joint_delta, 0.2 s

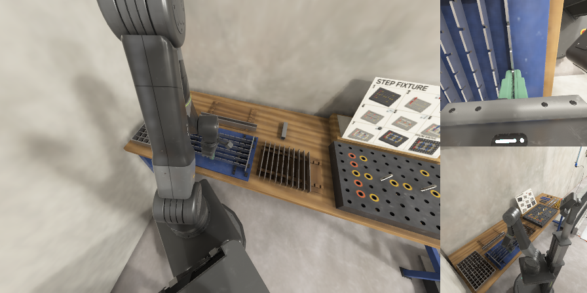R joints 34 32 126 0 22 106, 250 -210 26, 0 0 -100, -64 77 0, 2. Torso joints 480. Base. Head -32 54. Camera -107 -39 659, 50 -30 -81, -52 -85 0

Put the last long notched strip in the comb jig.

R501507501500492499498 B500500500
